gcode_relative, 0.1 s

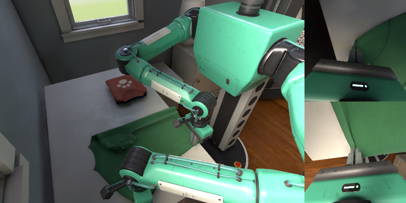R 345 146 14, -1 1 -100, -3 -100 -1, 4. L 635 230 14, -1 0 -100, -25 -97 0, 2. Base. Camera 711 434 628, -37 -64 -67, -87 50 0

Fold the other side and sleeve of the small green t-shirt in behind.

T1 G91 G1 X0.0 Y-0.2 Z0.9 A0.0 B0.0 C0.0 S2.7
T2 G91 G1 X0.4 Y-0.4 Z1.6 A0.0 B0.0 C0.0 S3.8
